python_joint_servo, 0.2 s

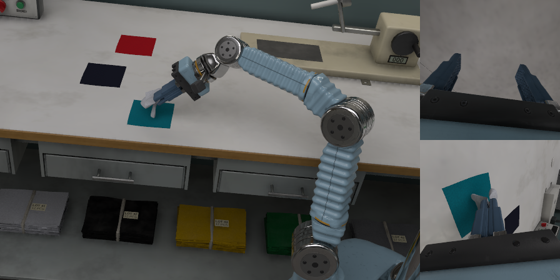R joints 52 -21 -25 89 21 53 43, 168 -683 914, 55 -51 -66, 48 -45 75, 3. L joints -28 13 -4 59 -19 115 17, 425 202 956, 0 0 -100, 0 100 0, 94. Torso joints 251. Camera 981 214 1768, -59 -51 -63, -72 69 11
right.servo_j([0.907, -0.369, -0.429, 1.552, 0.360, 0.929, 0.743])
right.gripper.move(0.003)
left.servo_j([-0.481, 0.221, -0.068, 1.034, -0.337, 2.009, 0.289])
left.gripper.move(0.094)
torso.move(0.251)

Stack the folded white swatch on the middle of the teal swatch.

right.servo_j([0.907, -0.307, -0.417, 1.533, 0.365, 0.863, 0.773])
left.servo_j([-0.482, 0.222, -0.068, 1.033, -0.337, 2.011, 0.289])
